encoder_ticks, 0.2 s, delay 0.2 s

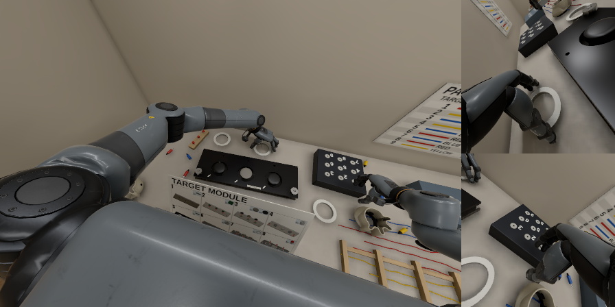R joints 38 104 -90 118 -2 -17 102, 451 -399 106, 0 1 -100, 100 2 0, 52, tips 17 12 124, 27 81 124, 6 81 125, -13 40 67. L joints 63 26 -81 61 107 -37 -50, 612 -7 18, 1 -2 -100, -20 98 -2, 96, tips 17 13 122, 29 -106 123, 6 -107 125, -13 -40 67. Torso joints 744. Base. Head 17 57. Camera 117 20 685, 52 16 -84, 29 -96 0
2479,3229,1023,3390,2020,1859,3207,52,17,12,124,27,81,124,6,81,125,-13,40,67,2761,2347,1121,2741,3264,1631,1478,96,17,13,122,29,-106,123,6,-107,125,-13,-40,67,744,0,0,2048,2243,2700

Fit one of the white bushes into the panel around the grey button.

2479,3229,1023,3390,2020,1859,3207,52,17,13,124,27,81,124,6,81,125,-13,40,68,2759,2343,1123,2733,3264,1631,1472,96,17,13,122,29,-107,123,6,-107,125,-13,-40,66,744,0,0,2048,2243,2700
